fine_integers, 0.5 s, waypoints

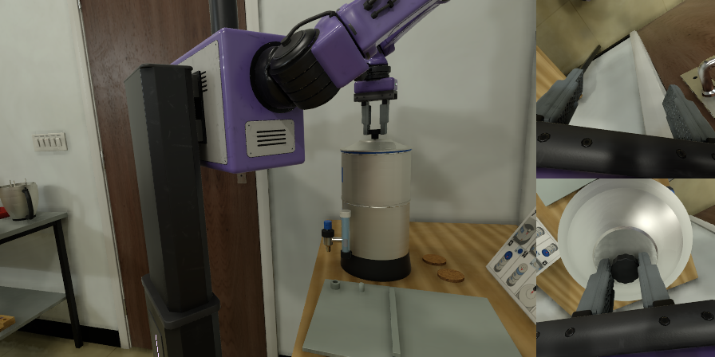R 391 -128 370, 0 1 -100, -41 91 0, 31. L 325 385 312, 0 0 -100, 0 100 0, 94. Base. Camera -271 -642 398, 53 83 -17, 84 -55 -6
39072,-12762,36978,-6637,30694,84,3077,32534,38484,31235,-35,-31390,22,9400,0,0,0

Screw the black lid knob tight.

39134,-12769,36948,1222,31366,73,2794,32546,38489,31230,14,-31422,-6,9400,-2,2,-8
